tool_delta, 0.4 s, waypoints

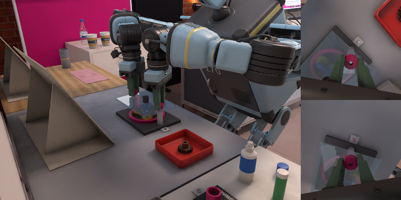R -75 331 895, 0 100 0, 42 0 91, 27. L 16 329 758, 0 100 0, -42 0 -91, 25. Base. Camera 413, -2 38 92, 100 4 0

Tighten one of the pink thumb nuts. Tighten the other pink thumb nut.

R500501500500499496514 L500500501500500496514 B500500500
